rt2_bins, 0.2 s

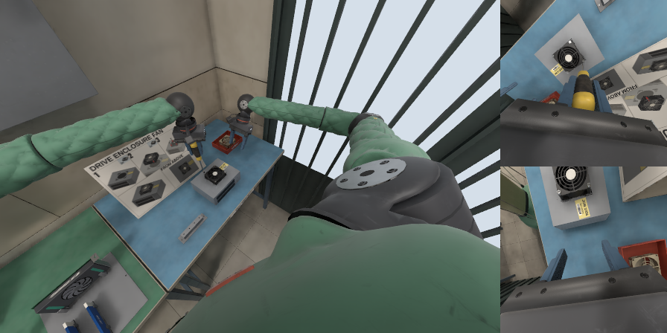R 680 -401 164, -11 41 -91, 96 28 1, 66. L 657 -183 263, -1 0 -100, 53 85 -1, 29. Base. Head -38 50. Camera 126 -54 768, 50 -39 -77, -62 -79 0

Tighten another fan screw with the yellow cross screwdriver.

0 128 128 128 128 128 128 102 128 128 129 128 128 177 255 128 128 128 128 128
